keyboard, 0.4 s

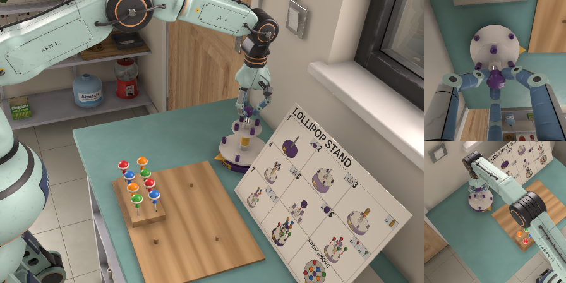R 151 737 1097, 0 100 -1, -99 0 15, 23, tips 0 -18 146, 17 10 146, -18 10 146. Base. Camera 911, 4 61 79, 100 -6 0

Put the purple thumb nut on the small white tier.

> d2 f2 s1 q12 x15
